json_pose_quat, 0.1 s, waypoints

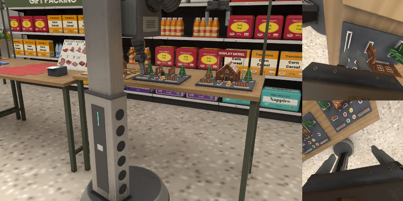R 423 -342 1245, 0 0 -100, 0 -100 0, 110. L 380 174 913, 5 -18 -98, 97 26 1, 24. Base. Camera -988 -1056 1285, 73 62 -31, 65 -76 0
{"right": {"position": [0.423, -0.342, 1.245], "rotation": [0.000, -1.000, 0.000, 0.000], "gripper": 0.110}, "left": {"position": [0.380, 0.174, 0.913], "rotation": [0.075, 0.605, 0.791, -0.054], "gripper": 0.024}, "base": [0.000, 0.000, 0.000]}

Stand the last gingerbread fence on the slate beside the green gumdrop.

{"right": {"position": [0.423, -0.341, 1.245]}, "left": {"position": [0.370, 0.258, 0.920], "rotation": [0.042, 0.607, 0.793, -0.033]}}
